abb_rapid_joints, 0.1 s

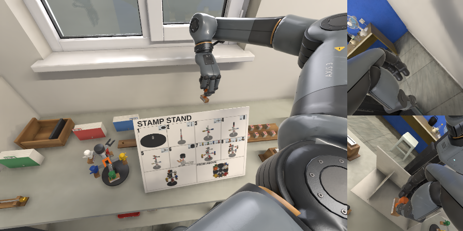R joints 97 85 -106 75 -53 114 21, 460 -386 285, 1 2 -100, -96 28 0, 12, tips 17 31 124, 25 59 125, 6 60 124, -14 43 56. L joints 110 102 -117 100 -81 115 -14, 378 445 262, 0 0 -100, 91 -42 0, 42, tips 16 -18 123, 26 -76 124, 6 -76 124, -13 -40 67. Torso joints 615. Base. Camera 120 -40 622, 61 -35 -72, -49 -87 0
T_ROB_R: MoveAbsJ [97.0,85.0,-106.0,75.5,-53.4,113.9,21.4], vmax, fine, tool0;
T_ROB_R: g_MoveTo 11.5;
T_ROB_R: Set_thumb [16.9,31.4,123.5];
T_ROB_R: Set_index [24.6,59.0,125.1];
T_ROB_R: Set_middle [5.6,59.9,124.2];
T_ROB_R: Set_ring [-13.6,43.2,56.3];
T_ROB_L: MoveAbsJ [110.1,101.6,-117.3,99.6,-81.1,114.5,-14.0], vmax, fine, tool0;
T_ROB_L: g_MoveTo 41.8;
T_ROB_L: Set_thumb [16.1,-17.7,123.2];
T_ROB_L: Set_index [26.2,-75.7,124.2];
T_ROB_L: Set_middle [5.6,-76.3,124.1];
T_ROB_L: Set_ring [-13.1,-40.4,66.6];
Set_torso [615.3];
Set_base [0.0,0.0,0.0];

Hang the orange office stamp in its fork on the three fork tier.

T_ROB_R: MoveAbsJ [98.5,81.4,-105.1,76.6,-50.6,113.2,25.1], vmax, fine, tool0;
T_ROB_R: g_MoveTo 0.0;
T_ROB_R: Set_thumb [18.2,40.3,121.2];
T_ROB_R: Set_index [24.6,54.2,123.0];
T_ROB_R: Set_middle [5.6,55.9,122.4];
T_ROB_R: Set_ring [-13.4,42.7,56.7];
T_ROB_L: MoveAbsJ [110.1,101.7,-117.3,99.6,-81.1,114.6,-14.0], vmax, fine, tool0;
T_ROB_L: g_MoveTo 41.6;
T_ROB_L: Set_thumb [16.3,-17.7,123.2];
T_ROB_L: Set_index [26.2,-76.6,124.2];
T_ROB_L: Set_ring [-13.2,-40.4,66.7];
